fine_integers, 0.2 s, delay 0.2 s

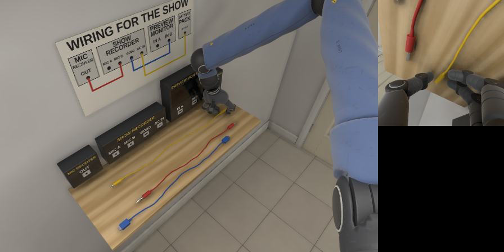R 423 -861 21, -22 -32 -92, 97 -15 -18, 29, tips 0 -28 177, 15 23 160, -15 25 178. Base. Camera 351 42 850, 17 -67 -72, -97 -25 0
42278,-86067,2137,22332,19784,-5870,2947,0,-2783,17669,1517,2327,16002,-1517,2501,17814,0,0,0

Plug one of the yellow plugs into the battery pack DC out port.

42204,-86089,1855,22375,19835,-5889,1813,0,-1983,17669,1517,2383,16062,-1517,1716,17904,8,10,2
